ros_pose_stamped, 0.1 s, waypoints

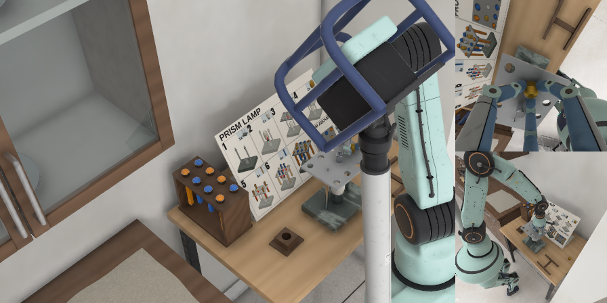R 348 -137 979, 0 0 -100, -100 -1 0, 19, tips 0 -17 146, 15 9 146, -15 8 147. Base. Camera -539 819 2231, 61 -38 -70, -59 -80 -9
pose: {position: {x: 0.3480, y: -0.1370, z: 0.9787}, orientation: {x: -0.709, y: 0.705, z: 0.003, w: 0.001}}
gripper: {position: 0.0187}
thumb: {thumb_x: 0.0000, thumb_y: -0.0170, thumb_z: 0.1465}
index: {index_x: 0.0149, index_y: 0.0095, index_z: 0.1459}
middle: {middle_x: -0.0154, middle_y: 0.0080, middle_z: 0.1469}
base: {forward: 0.0000, left: 0.0000, turn_left: 0.000}

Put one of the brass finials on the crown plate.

pose: {position: {x: 0.3483, y: -0.1368, z: 0.9803}, orientation: {x: -0.721, y: 0.693, z: 0.003, w: 0.000}}
gripper: {position: 0.0050}
thumb: {thumb_x: 0.0000, thumb_y: -0.0177, thumb_z: 0.1463}
index: {index_x: 0.0148, index_y: 0.0086, index_z: 0.1459}
middle: {middle_x: -0.0141, middle_y: 0.0082, middle_z: 0.1468}
base: {forward: 0.0003, left: 0.0002, turn_left: 0.001}
